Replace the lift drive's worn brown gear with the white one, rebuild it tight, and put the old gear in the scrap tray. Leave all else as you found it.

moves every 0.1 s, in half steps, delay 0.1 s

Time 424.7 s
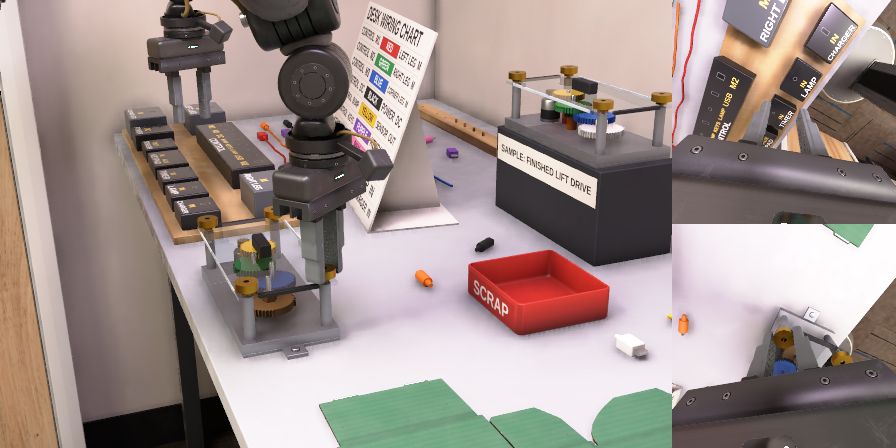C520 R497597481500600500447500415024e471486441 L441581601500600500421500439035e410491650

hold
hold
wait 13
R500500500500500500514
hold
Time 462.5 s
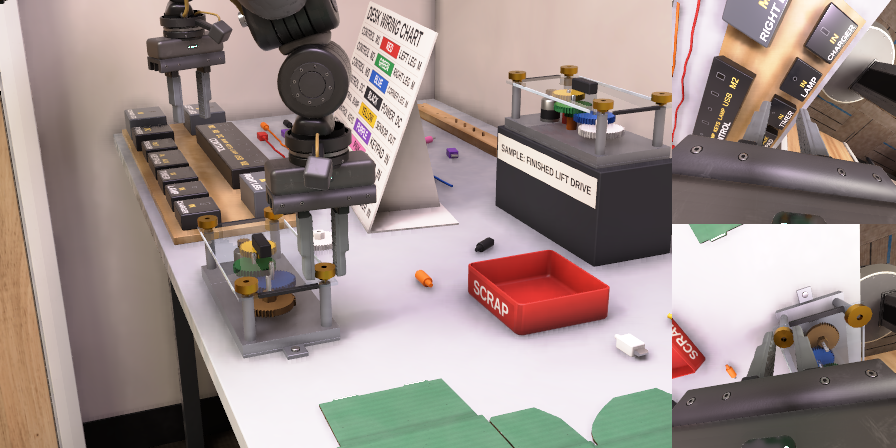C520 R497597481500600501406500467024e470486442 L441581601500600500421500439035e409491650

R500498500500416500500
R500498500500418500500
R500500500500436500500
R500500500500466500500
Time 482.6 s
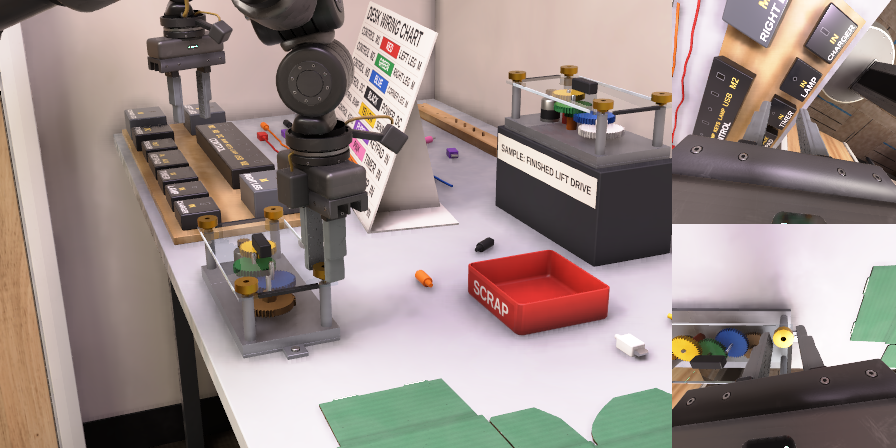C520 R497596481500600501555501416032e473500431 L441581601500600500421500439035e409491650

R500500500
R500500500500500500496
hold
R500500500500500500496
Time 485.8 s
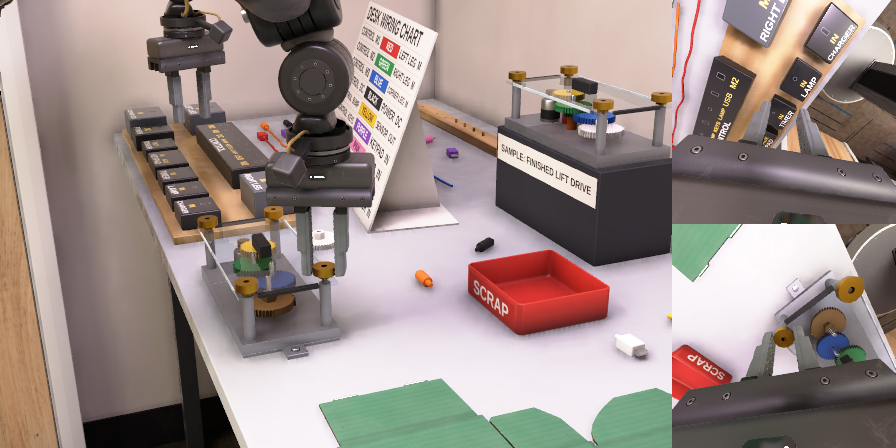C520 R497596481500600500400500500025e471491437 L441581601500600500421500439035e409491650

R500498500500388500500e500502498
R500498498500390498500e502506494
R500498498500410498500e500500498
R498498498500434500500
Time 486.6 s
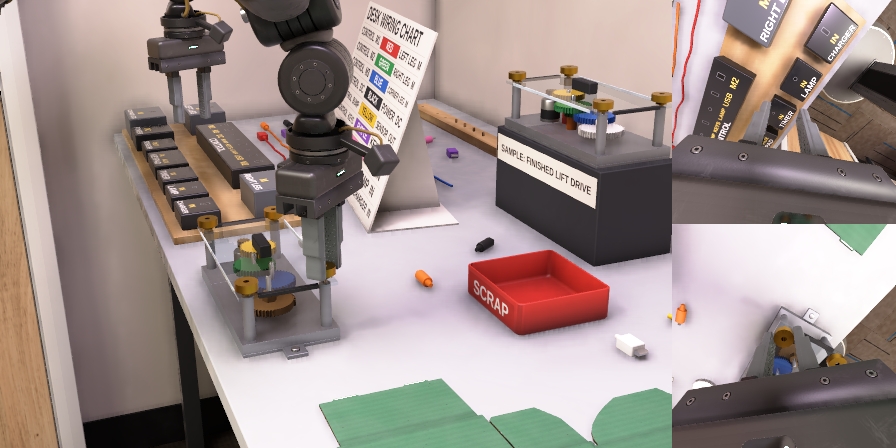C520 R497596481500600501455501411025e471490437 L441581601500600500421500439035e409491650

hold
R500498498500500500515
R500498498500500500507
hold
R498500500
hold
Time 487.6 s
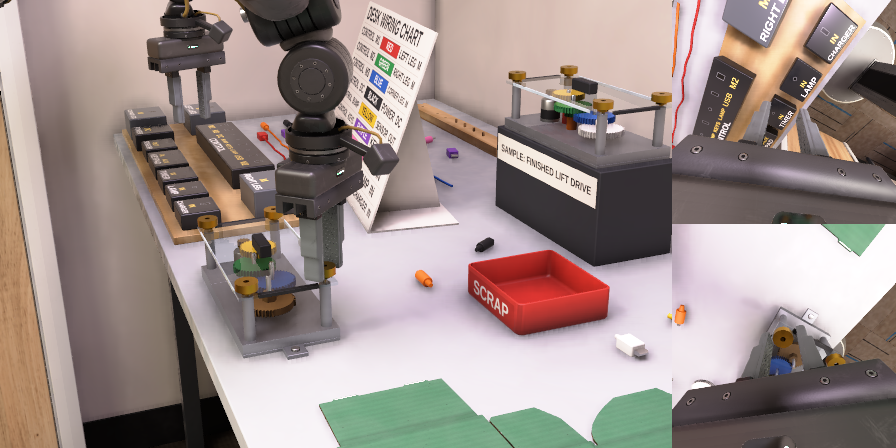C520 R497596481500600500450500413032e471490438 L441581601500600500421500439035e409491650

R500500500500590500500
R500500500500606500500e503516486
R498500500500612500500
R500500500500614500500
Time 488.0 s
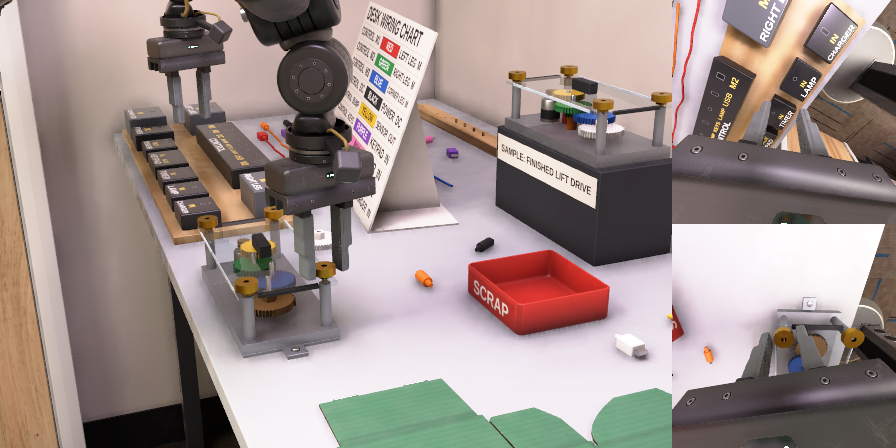C520 R497596481500600500413500452032e471491436 L441581601500600500421500439035e409491650

R500500500500614500500
R500500502500614500500e503516488
R500500500500612498500e503518488
R500500500500614498500e503514490
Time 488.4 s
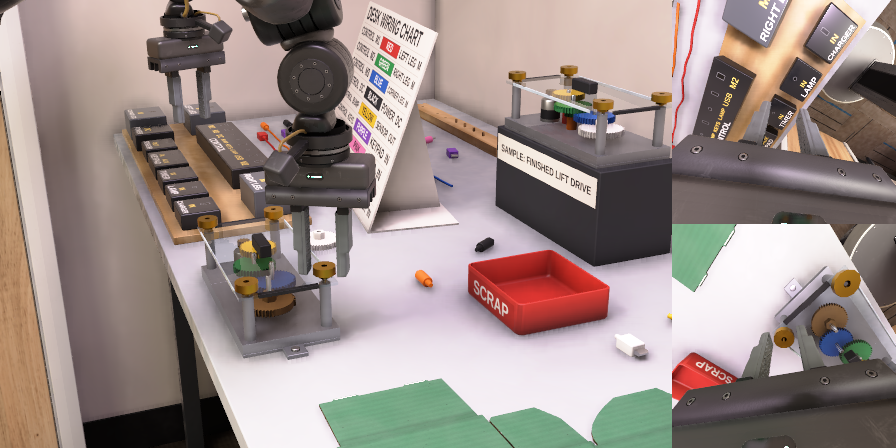C520 R497596481500600500404500530032e472494435 L441581601500600500421500439035e409491650

R500500500500612500500e503512492
R500500500500612500500e504512494
R500500500500612500500e502512494
R500500500500612500500e502512494
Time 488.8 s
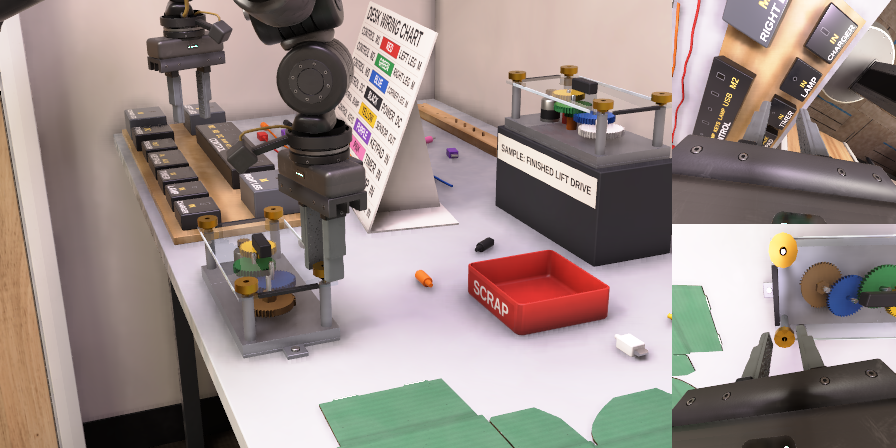C520 R497596481500600500456500590032e473497433 L441581601500600500421500439035e409491650

R500500500500612500500e502512494
R500500500500612500500e504510496
R498500500500612500500e504510496
R498500500500612500500e502512496
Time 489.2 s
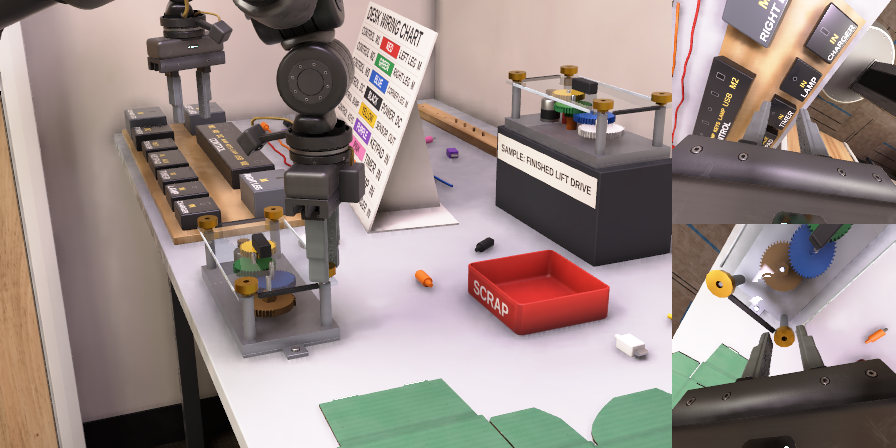C520 R497596481500600500534500594032e473499431 L441581601500600500421500439035e409491650

R498500500500612500500e498500502
R500498500500614500500e498492504
R500498500500614500500e500496502
R500500500500614500500e502508498
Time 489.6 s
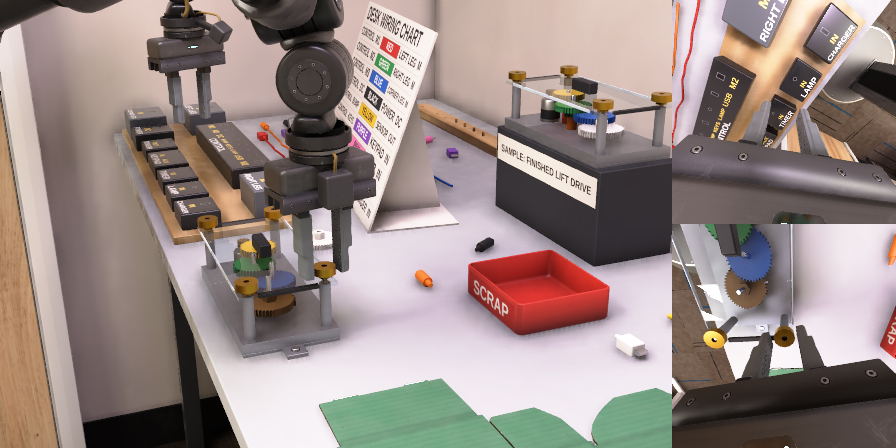C520 R497596481500600500591500541032e473500431 L441581601500600500421500439035e409491650

R500502500500614500500e502504500
R500500500500612500500e500492504
R500500500500612500500e500494504
R498500500500600500500e500504500
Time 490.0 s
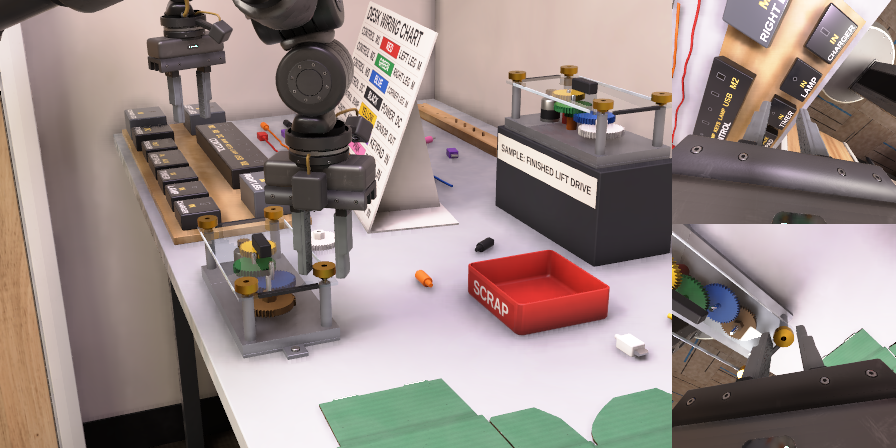C520 R497596481500600500593500462032e473500431 L441581601500600500421500439035e409491650

R500500500500580500500e500508496
R500500500500550500500e500506498
R500500500500522500500
R500498500500506500500
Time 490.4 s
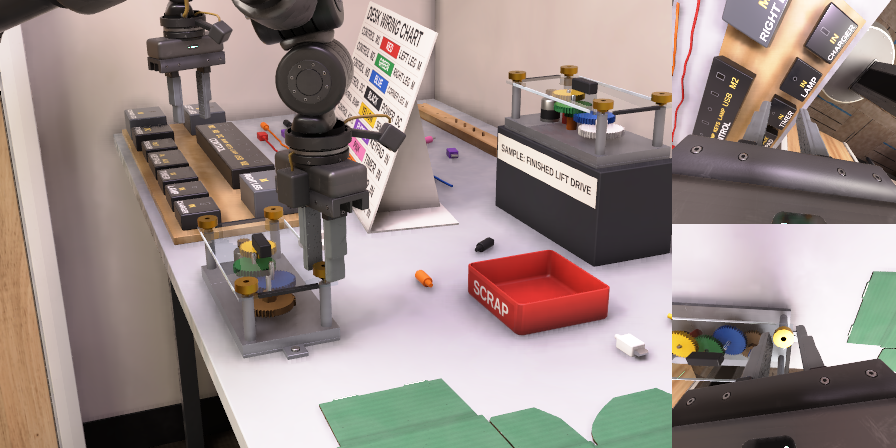C520 R497596481500600500556500417032e473501431 L441581601500600500421500439035e409491650

R500498500
R500500500500500500496
hold
hold
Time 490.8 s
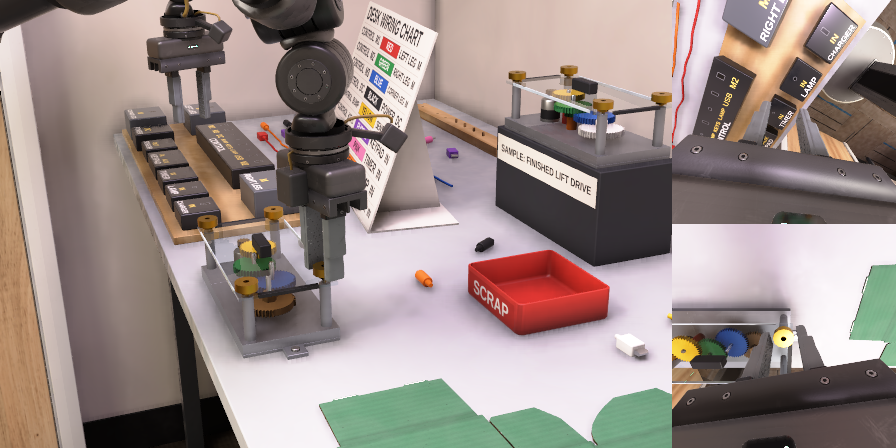C520 R497596481500600500555500416032e473501431 L441581601500600500421500439035e409491650

R500498500500500500496
hold
R500498500500500500496
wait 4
R500496500500478500500
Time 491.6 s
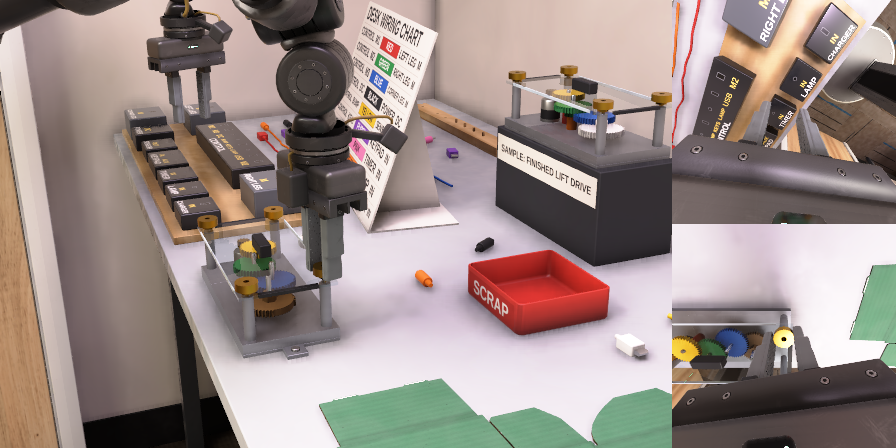C520 R497596481500600500555500416025e473501431 L441581601500600500421500439035e409491650

R500496500500450500500
R500496500500420500500
R500496500500402500506e498490502
R498496500500392500500e498492502
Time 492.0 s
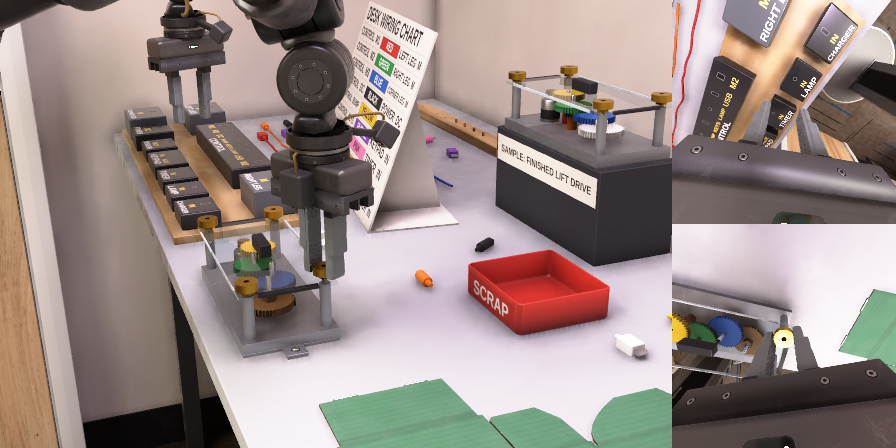C520 R497596481500600500584500445024e473499432 L441581601500600500421500439035e409491650

R498496500500388500500e498488504
R500496500500386500500e496486506
R500496500500386500500e496486506
R500496500500386500500e496486506
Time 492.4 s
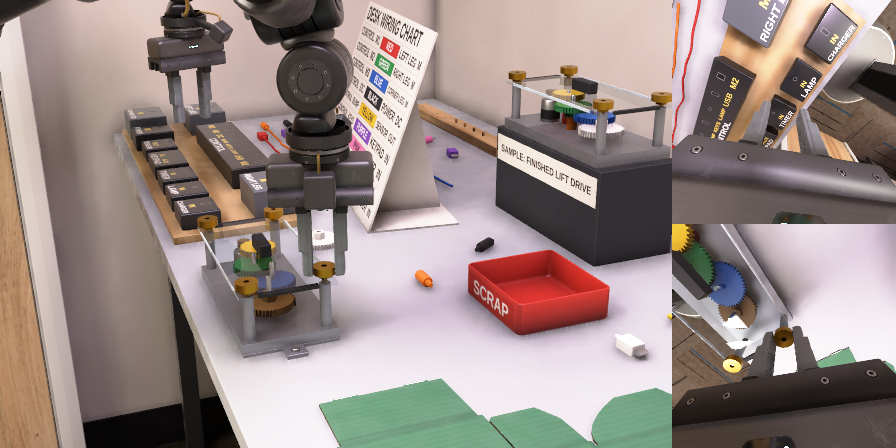C520 R497596481500600500599500511024e473497433 L441581601500600500421500439035e409491650

R500496500500386500500e496484506
R500496500500388500500e496486506
R500496500500388500500
R500496498500386500500
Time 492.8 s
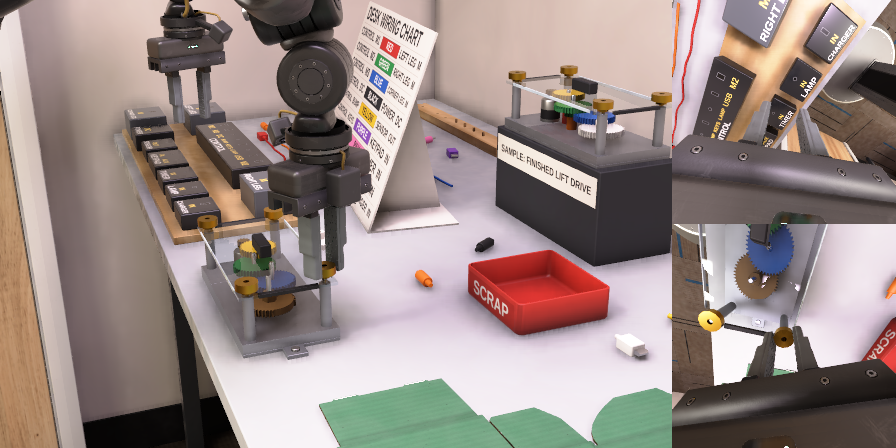C520 R497596481500600500561500579024e472495434 L441581601500600500421500439035e409491650

R500496498500388500500
R500496500500386500500e497488508
R500496500500386500500e496490506
R500496500500388500500
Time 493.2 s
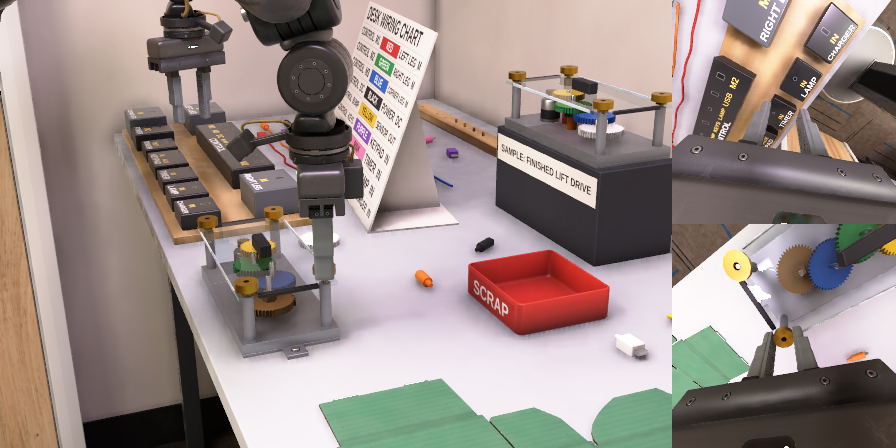C520 R497596481500600500484500599024e471492436 L441581601500600500421500439035e409491650

R500496500500388500500
R500496500500388500500e500496502
R500496500500388500500e502504494
R500498500500388500500e500502498
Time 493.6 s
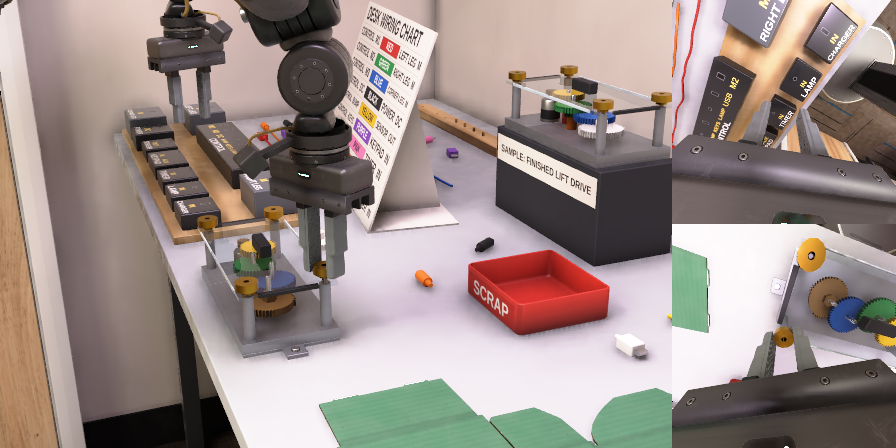C520 R497596481500600500418500557024e471490437 L441581601500600500421500439035e409491650

R500502500500386500500e498494506
R500500500500386500500e500502498
R500500500500386500500e502504496
R500500498500388500500e500498500
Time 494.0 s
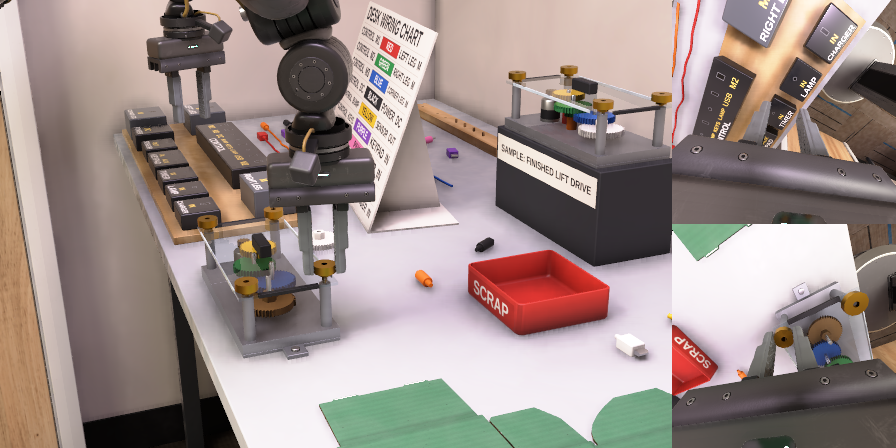C520 R497596481500600500402500480024e471490437 L441581601500600500421500439035e409491650

R500500498500390500500e497490508
R498500500500410500500e497490508
R498500500498434500500e499492508
R500498500500464500500
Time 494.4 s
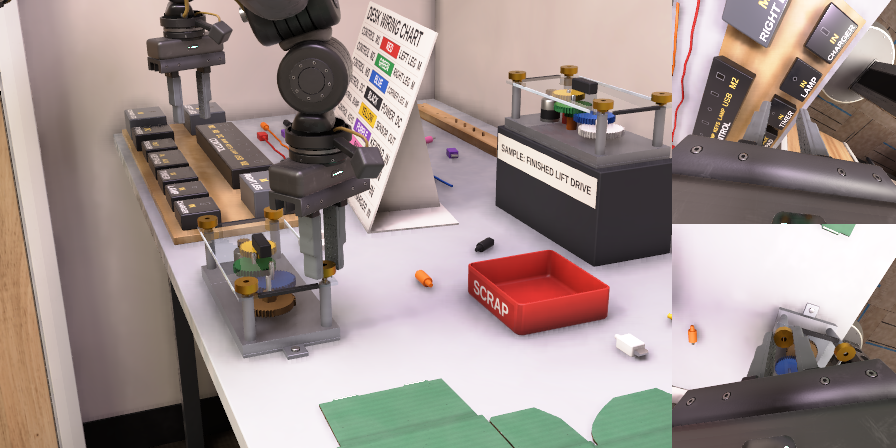C520 R497596481500600500441500419024e471489438 L441581601500600500421500439035e409491650

R500498500500486500500
hold
hold
R500500500
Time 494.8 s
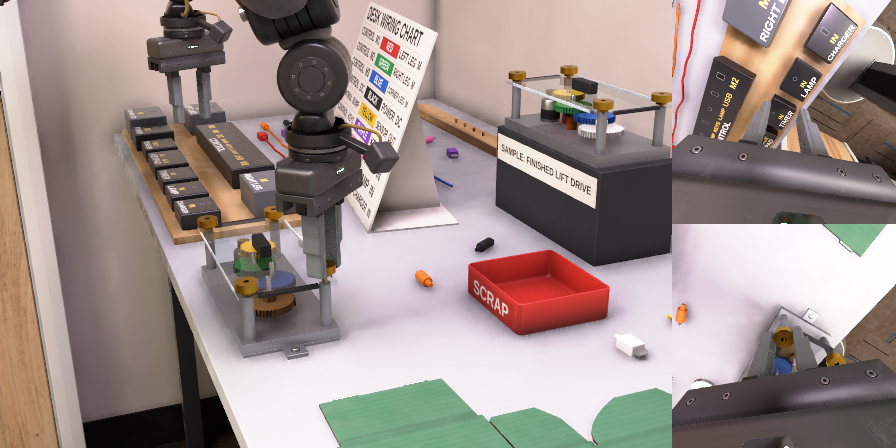C520 R497596481500600500455500410024e470488438 L441581601500600500421500439035e409491650

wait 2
R500498500
R498496500
R498492500
R500490500
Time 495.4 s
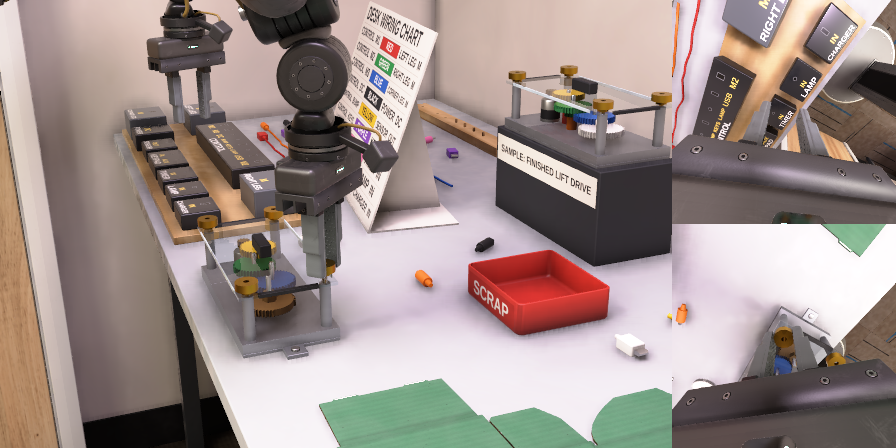C520 R497595481500600500455500411024e470488438 L441581601500600500421500439035e409491650

R500490498
R500490500
R500488500
R500488500
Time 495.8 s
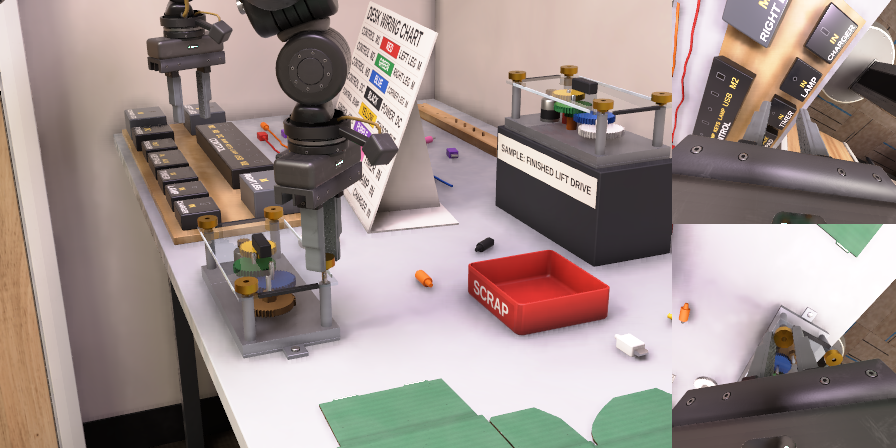C520 R497593481500600500455500411024e470487438 L441581601500600500421500439035e409491650

R500488500
R500490500
R500490500
R500492500
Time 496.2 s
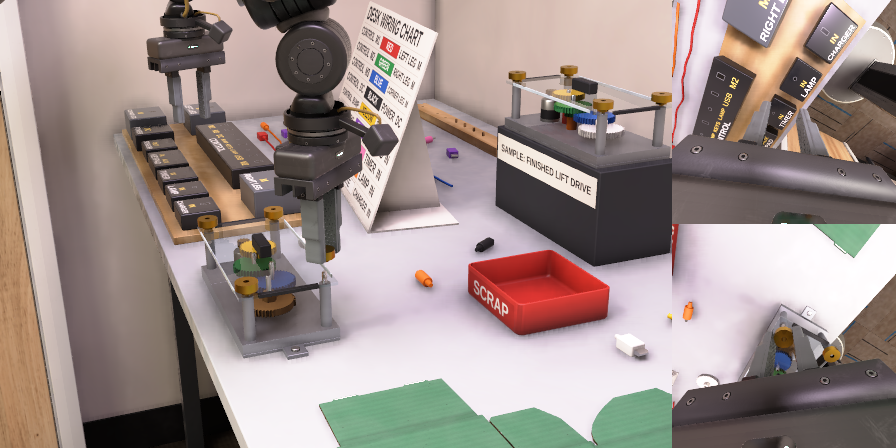C520 R497591481500600500455500411024e469486438 L441581601500600500421500439035e409491650

R498494500
hold
hold
hold
R502500494500506500500
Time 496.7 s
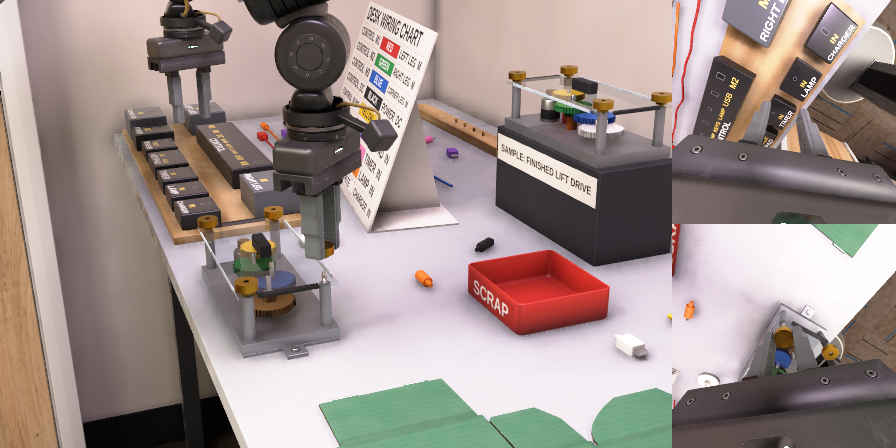C520 R497590481500600500455500411024e468485438 L441581601500600500421500439035e409491650

R505502486500514500500
R506504475500522500500
R508506469500528500500
R507506465500532500500
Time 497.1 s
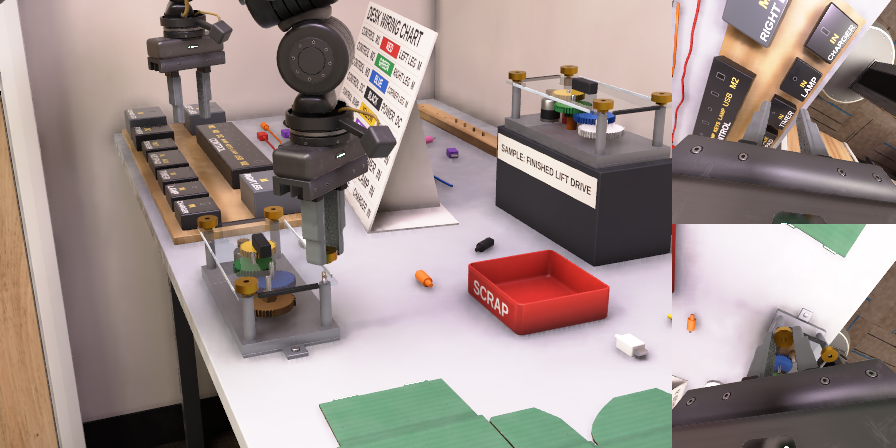C520 R498591478500600500445500416024e468485436 L441581601500600500421500439035e409491650

R509504465500532500500
R509504465500532500500
R507504467500532500500
R508508469500532500500
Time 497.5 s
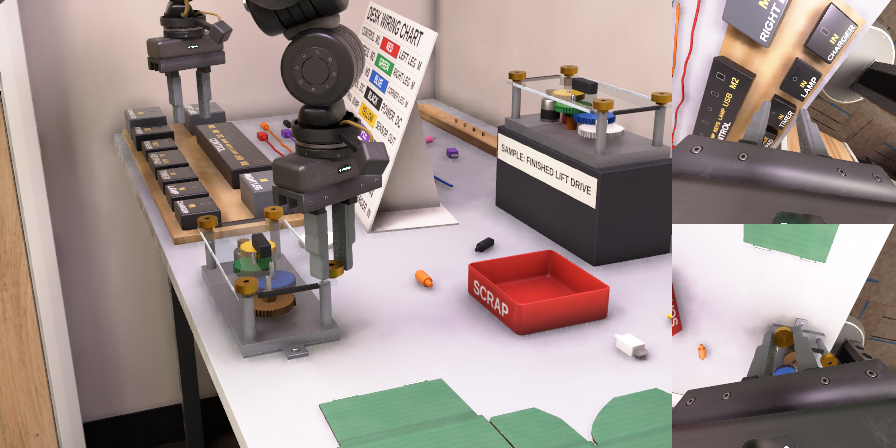C520 R500592470500600500426500433024e466488429 L441581601500600500421500439035e409491650

R510514469500532500500
R510526473500532500500e505528482
R510536479500532498500e509532485
R509542481498532498500e511532489
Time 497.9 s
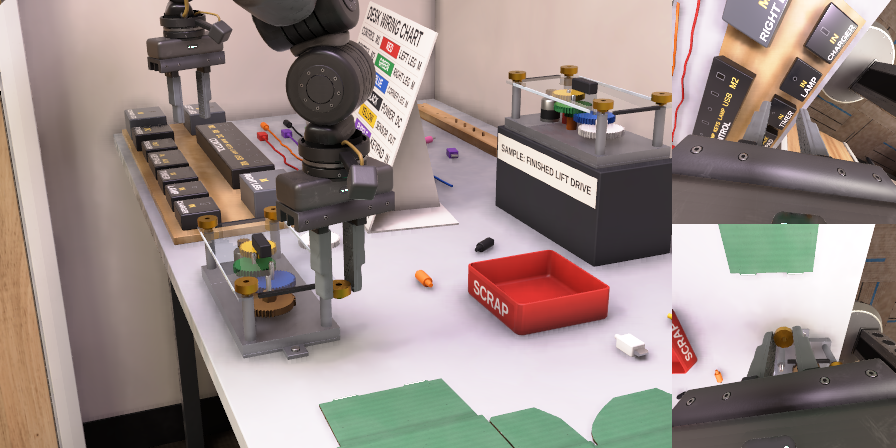C520 R502596465500600500414500450024e466491426 L441581601500600500421500439035e409491650

R507542481500528500500
R503548488500518500500
R502554496500508500500
R500548500
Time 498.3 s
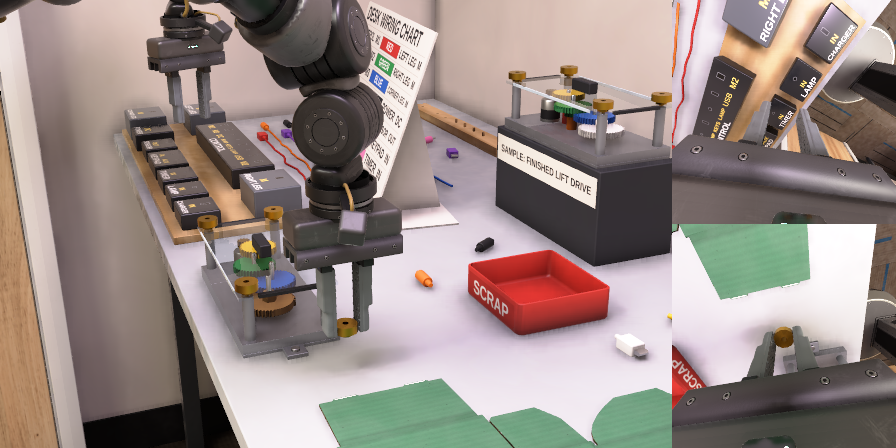C520 R503607462500600500406500465024e470499425 L441581601500600500421500439035e409491650

R500536500
R500518500
hold
hold
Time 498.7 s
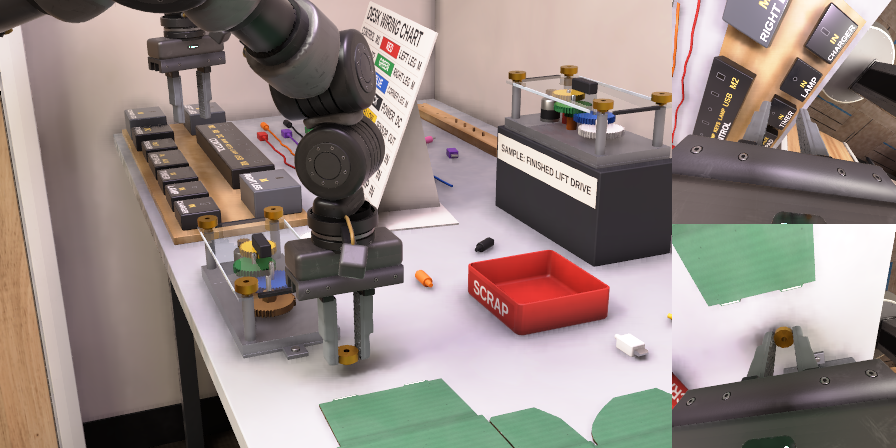C520 R503612462500600500406500465024e472502426 L441581601500600500421500439035e409491650

R498500500
R500502500
R500506500
R500508500
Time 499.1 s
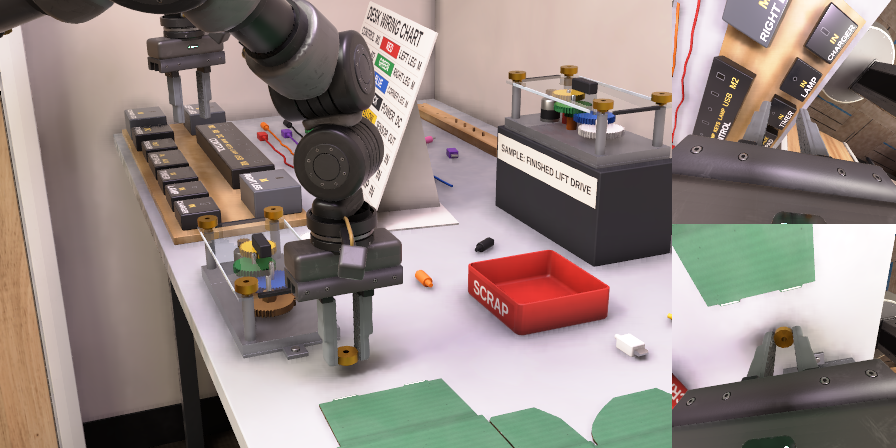C520 R503612461500600500406500465024e471502426 L441581601500600500421500439035e409491650

R500508500
R500506500
R498506500
R498506500
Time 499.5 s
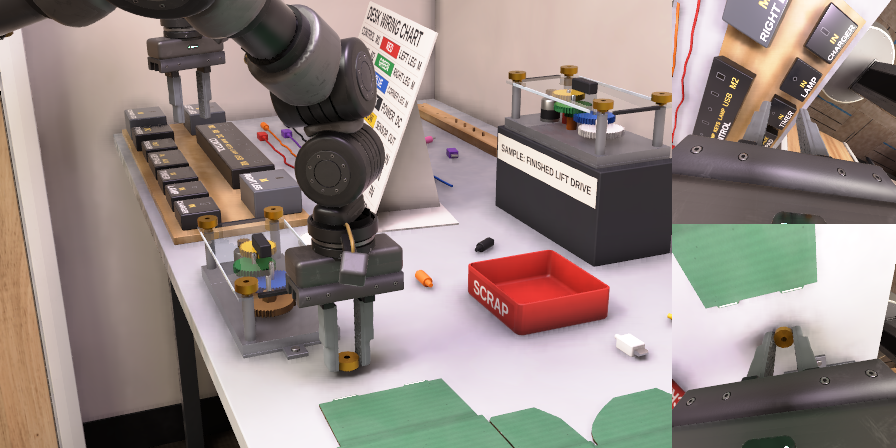C520 R503614461500600500406500465024e472504426 L441581601500600500421500439035e409491650

R500508498
R500508498
R500506500
R500500500
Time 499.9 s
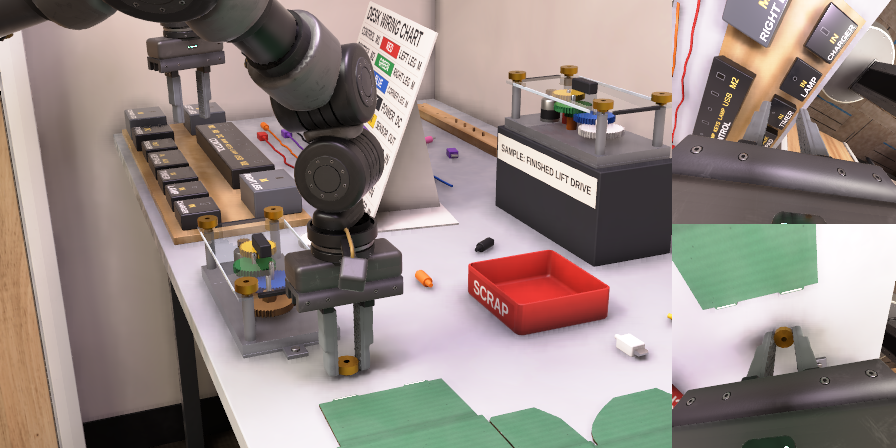C520 R503615461500600500406500465024e472504426 L441581601500600500421500439035e409491650

hold
hold
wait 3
R500500500500500500514
hold
